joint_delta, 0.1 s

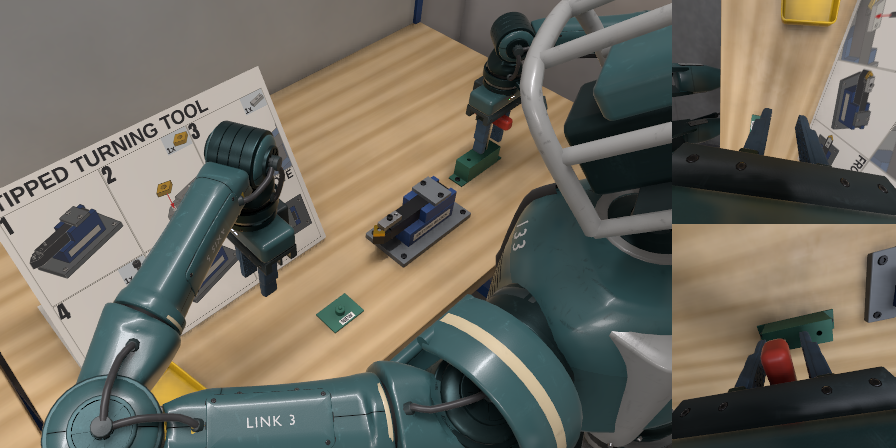R joints 102 69 -101 118 -86 88 49, 390 -303 61, 0 0 -100, 1 100 0, 40. L joints 110 60 -92 122 -74 98 -28, 366 235 150, 0 0 -100, 100 -1 0, 32. Torso joints 328. Base. Camera -57 495 785, 49 -46 -74, -68 -73 1

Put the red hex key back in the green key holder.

R563496495495545538498500 L501500501499502502500500 T499
